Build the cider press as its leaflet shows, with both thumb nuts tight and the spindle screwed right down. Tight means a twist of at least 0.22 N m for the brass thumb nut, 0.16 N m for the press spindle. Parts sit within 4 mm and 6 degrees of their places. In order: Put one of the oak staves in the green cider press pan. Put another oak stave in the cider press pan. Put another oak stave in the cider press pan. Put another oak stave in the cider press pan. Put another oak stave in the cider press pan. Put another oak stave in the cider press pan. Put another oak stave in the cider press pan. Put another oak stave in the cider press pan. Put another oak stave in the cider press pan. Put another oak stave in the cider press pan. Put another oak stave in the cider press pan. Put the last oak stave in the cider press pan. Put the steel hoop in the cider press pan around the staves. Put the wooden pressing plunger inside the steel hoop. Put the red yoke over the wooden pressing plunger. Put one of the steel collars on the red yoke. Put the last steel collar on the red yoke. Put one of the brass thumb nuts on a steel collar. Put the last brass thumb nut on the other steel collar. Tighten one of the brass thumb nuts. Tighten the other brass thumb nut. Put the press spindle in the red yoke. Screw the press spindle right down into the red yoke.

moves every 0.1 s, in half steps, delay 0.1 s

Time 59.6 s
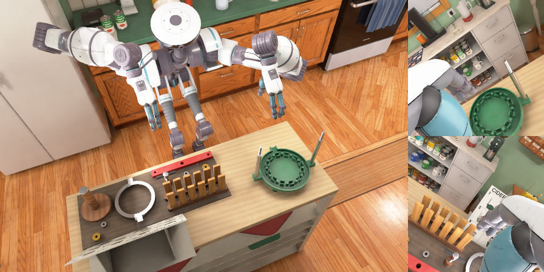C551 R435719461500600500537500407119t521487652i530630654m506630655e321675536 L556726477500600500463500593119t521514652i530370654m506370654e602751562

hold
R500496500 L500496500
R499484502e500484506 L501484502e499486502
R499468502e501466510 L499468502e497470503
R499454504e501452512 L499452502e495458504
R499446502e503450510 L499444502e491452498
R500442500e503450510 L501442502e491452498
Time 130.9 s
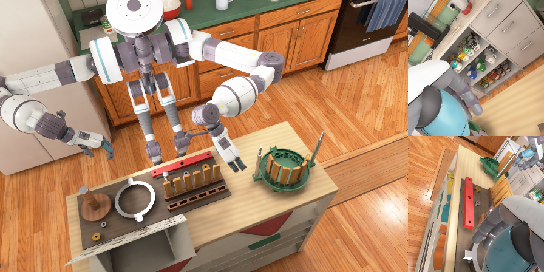C551 R371760441500600500600500501060t521518653i530598655m506598654e252716500 L514757424529595512449504586026t521465653i530419654m506419654e563718525

L414522534509522495500
L443540525507518496500
L472546519506514498500
L491536511
L499514502502502501500
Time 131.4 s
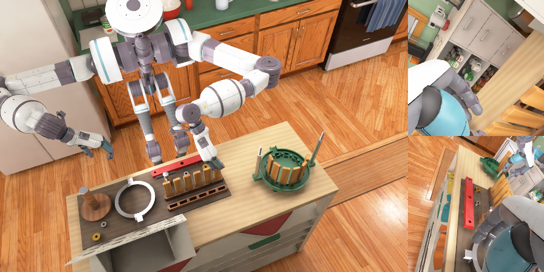C551 R370760441500600500600500501060t521518653i530598655m506598654e252716500 L498765431535593513464501593026t521465653i530419654m506419654e559720520

hold
hold
hold
L504522501e501504502
L506546500t500497500i500501500m500501500e504514505
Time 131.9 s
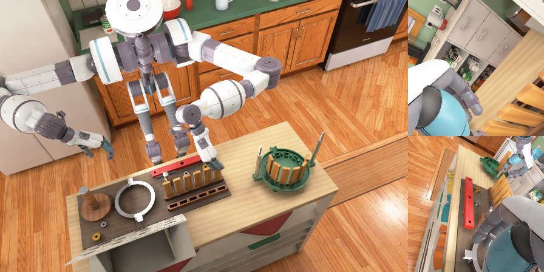C551 R370760441500600500600500501060t521518653i530598655m506598654e252715500 L498766431535593513465500593026t521465653i530419654m506419654e559721520

L504556499t500494500i500504500m500504500
L499544498
L498528499t500495500i500504500m500504500
L500514500t500496500i500504500m500504500
Lt500496500i500504500m500504500
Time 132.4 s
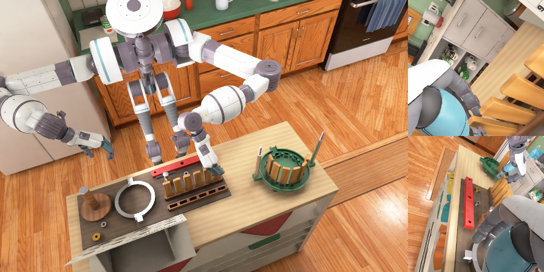C551 R371760441500600500600500501060t521518653i530598655m506598654e252716500 L498777430535593514464500593015t521459653i530423654m506423654e560725521

Lt500496500i500505500m500504500
Lt500495500i500505500m500504500
Lt500499500i500501500m500500501
Lt500494498i500502499m500501499
L498484501t501489496i500505498m500503498
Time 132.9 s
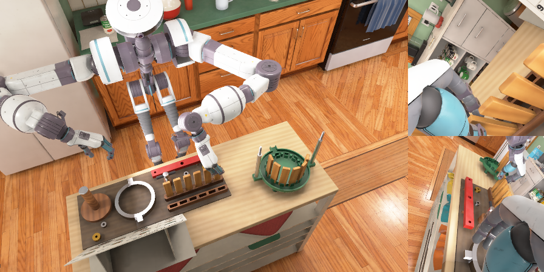C551 R371760441500600500600500501060t521518653i530598655m506598654e252716500 L498777431535593513464500593010t521457654i530427655m506427655e560726521

L498452501t501485495i500509497m500505498
L504424505499508498500e510460512
L512414511499524498500i499510497m500505498e523454535
L535428527500536500500e545464576
L568454547499544502500e563486621
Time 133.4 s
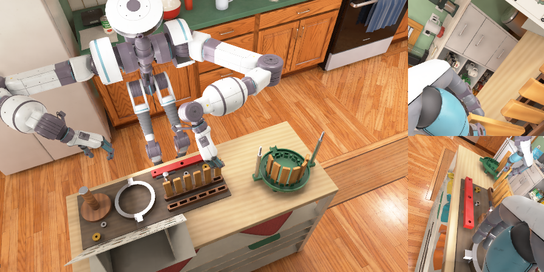C551 R370760441500600500600500501060t521518653i530598655m506598654e252716500 L499762432537592509474500597007t521455653i530427655m505427654e562720523

L599480567499548502500i500509497e576524665
L617486578499552502500e571560690
L622486581499552502500e553570693
L623488576501552502500e538540693
L621490564501554502500e520504675
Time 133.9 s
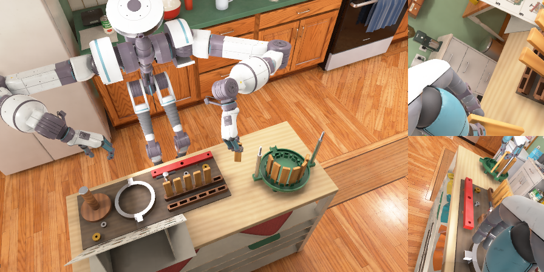C551 R371760441500600500600500501060t521518653i530598655m506598654e252715500 L525756448536593493517501599007t521455653i530427655m505427654e577726562

L625486551500554500500e509484652
L631486534499554502500
L634488517499554502500
L635486500499554502500
L635486483501554502500
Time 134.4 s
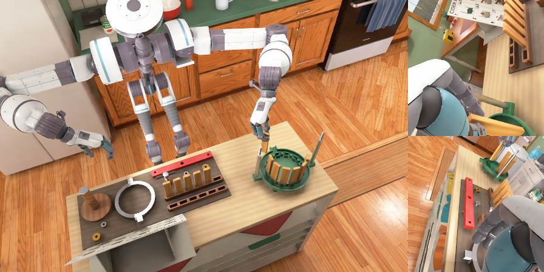C551 R371760442500600500600500501060t521518653i530598655m506598654e252716500 L556753456529593476560502580007t521455653i530427655m505427654e580725595

L636488472501552502500
L637492470500552500500e501508427
L634500473500550500500e499508411
L612516475500546500500e496508403
L579536479502540499500
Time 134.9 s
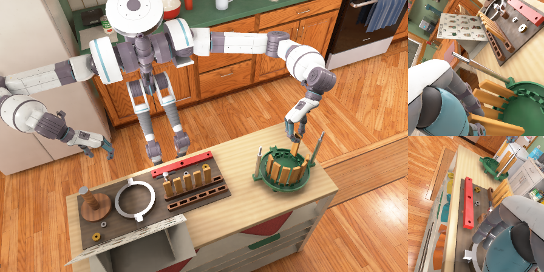C551 R371760441500600500600500501060t521518653i530598655m506598654e252715500 L588750450514593465589504545007t521455653i530427655m505427654e580727584

L544554485501530498500
L519558492501520498500
L504542499501510498500
hold
hold
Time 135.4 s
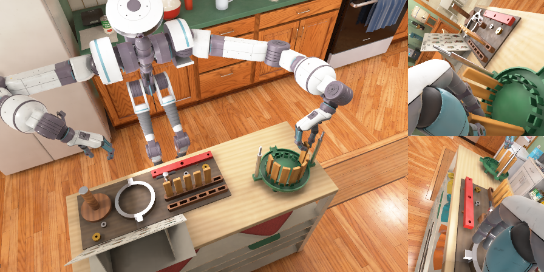C551 R371760441500600500600500501060t521518653i530598655m506598654e252716500 L596761447506592463597504526007t521455653i530427655m505427654e578732570

hold
hold
L501500496502502499500
L502502493502504501500
L502504493
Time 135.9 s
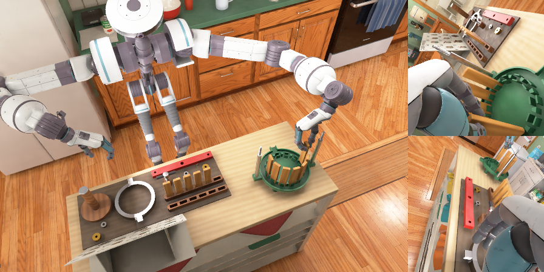C551 R371760441500600500600500501060t521518653i530598655m506598654e252716500 L596761447507593463597503525007t521455653i530427655m505427654e578732570

L501510496
L499510498
L500508500
L500506500
L500508500
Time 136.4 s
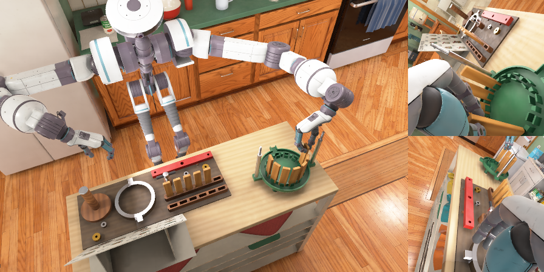C551 R371760441500600500600500501060t521518653i530598655m506598654e252716500 L596763446506593464597504524007t521455653i530427655m505427654e578732568

L500512500
L500516500
L500520500
L500522500
L502520499
